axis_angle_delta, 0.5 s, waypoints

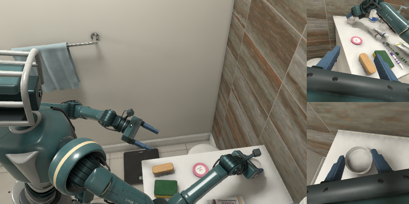R 558 -629 54, 70 -28 -65, -36 -93 2, 62. L 360 -246 136, 30 -88 -36, -95 -32 0, 82. Camera -91 -682 1002, 52 47 -71, 63 -78 -6

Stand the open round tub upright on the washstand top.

right position: 0.0 0.0 0.0; rotation: 0.96 0.25 0.10 0.1; gripper: 8.2
left position: 0.1 0.0 0.1; rotation: -0.14 0.11 0.98 0.2
